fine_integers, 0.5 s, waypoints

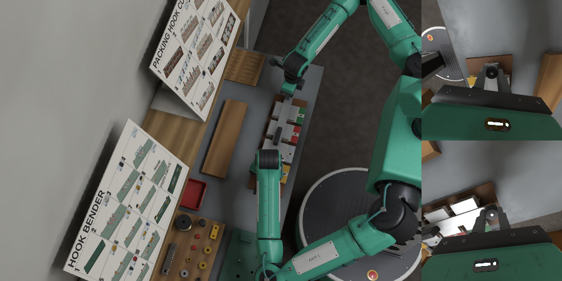R 467 -249 57, 0 0 -100, -15 -99 0, 27. L 460 131 57, 0 0 -100, 97 -26 0, 25. Base. Camera 387 742 1755, 17 -38 -91, -95 -31 -4
46657,-24944,5733,-31312,2378,26,2685,45980,13094,5696,-24888,-19164,27,2510,0,0,0

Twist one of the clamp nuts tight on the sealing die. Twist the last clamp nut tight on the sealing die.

46649,-24860,5731,-28291,13635,25,984,46000,13112,5723,-30636,-6836,36,1010,-1,-6,1
